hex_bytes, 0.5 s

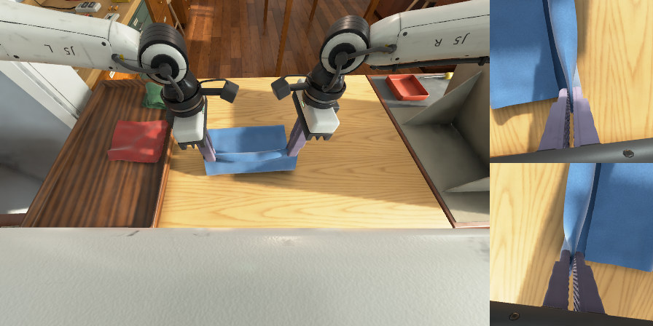R 124 408 277, -8 100 -3, -8 3 100, 6. L -90 409 261, 9 100 -1, 8 -2 -100, 6. Base. Head 0 60. Camera 506, 0 87 50, 100 0 0

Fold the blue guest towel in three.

8039A07C48FB7FD814F108086637B86F57FE7EBFFF800800800800800
